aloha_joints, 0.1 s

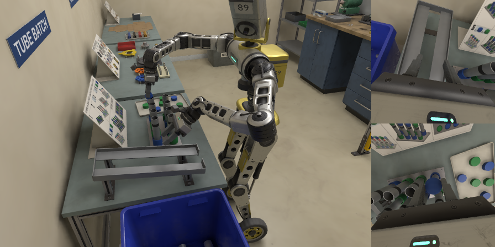R joints 90 31 -89 86 80 -83 52, 541 -129 1020, 21 1 -98, 7 -100 0, 40. L joints 67 70 -84 130 25 -66 78, 476 266 999, 76 5 -65, 6 -100 0, 53. Torso joints 467. Base. Camera 482 1165 1665, -9 -83 -55, -99 13 -4
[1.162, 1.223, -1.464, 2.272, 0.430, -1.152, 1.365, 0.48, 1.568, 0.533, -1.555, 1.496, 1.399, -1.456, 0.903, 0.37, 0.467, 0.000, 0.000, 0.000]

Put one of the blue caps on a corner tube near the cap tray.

[1.161, 1.223, -1.465, 2.272, 0.430, -1.151, 1.365, 0.48, 1.567, 0.547, -1.554, 1.527, 1.395, -1.454, 0.920, 0.28, 0.467, 0.000, 0.000, 0.000]
